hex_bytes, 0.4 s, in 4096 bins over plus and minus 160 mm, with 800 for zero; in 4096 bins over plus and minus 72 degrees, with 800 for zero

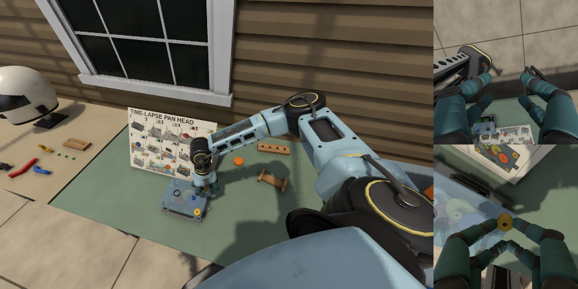R -40 589 278, 4 99 -12, 96 -1 26, 17, tips 18 -18 130, 19 16 130, -19 7 127, -19 -4 127. L -500 304 -155, 0 100 0, -91 0 42, 40, tips 19 28 131, 19 -28 131, -19 -28 131, -19 27 131. Base. Head -30 48. Camera 676, 0 74 67, 100 0 0

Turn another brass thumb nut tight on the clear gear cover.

84F75B7F789A7FBD1AF9D8008008008008008008008008008008008007FD7FD7FE800800800A36800800800800800800800800800800800800800800800800800
